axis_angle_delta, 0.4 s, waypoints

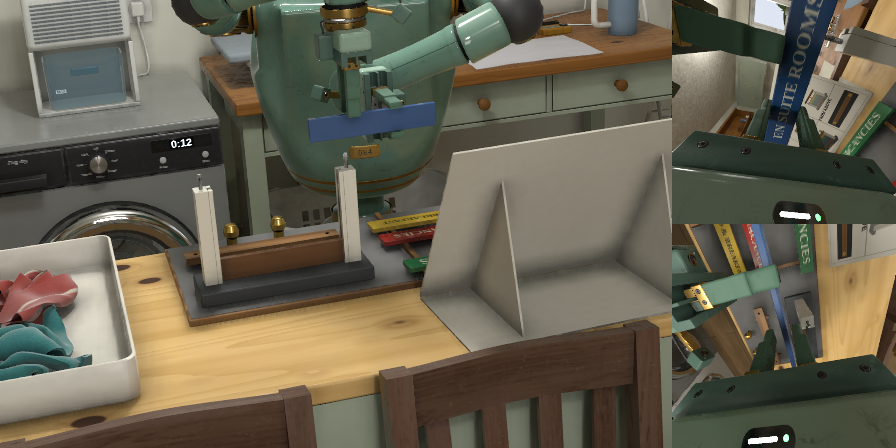R 558 -56 1123, 0 0 -100, 99 17 0, 24. L 544 11 1095, 98 18 0, 0 0 -100, 35. Camera 2184 -195 1550, -93 6 -35, 9 99 -7

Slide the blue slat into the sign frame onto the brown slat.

right position: 0.0 0.0 -2.1; rotation: 0.28 0.18 0.94 0.7; gripper: 2.1
left position: 0.0 0.0 0.0; gripper: 0.0
